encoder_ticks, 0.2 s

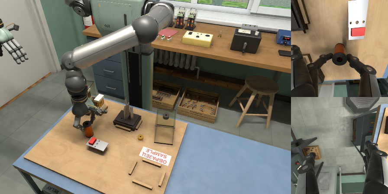R joints -28 133 25 104 -70 34 40, 495 -405 269, 0 0 -100, 0 100 0, 126, tips 0 -75 145, 23 74 147, 0 74 147, -23 74 147. L joints 101 13 -116 76 -69 16 -35, 600 79 81, 0 0 -100, 99 -16 0, 33, tips 0 27 146, 23 -100 131, 0 -24 147, -23 -100 131. Torso joints 730. Base. Camera 1070 558 755, -71 -30 -64, -38 92 0
1735,3565,2334,3229,1254,2433,2504,126,0,-75,145,23,74,147,0,74,147,-23,74,147,3198,2191,727,2917,1262,2231,1652,33,0,27,146,23,-100,131,0,-24,147,-23,-100,131,730,0,0,2048

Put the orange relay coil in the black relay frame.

1735,3565,2334,3229,1253,2433,2504,126,0,-75,145,23,74,147,0,74,147,-23,74,147,3198,2192,727,2918,1262,2231,1652,16,0,15,142,23,-98,133,0,-2,139,-23,-98,133,730,0,0,2048
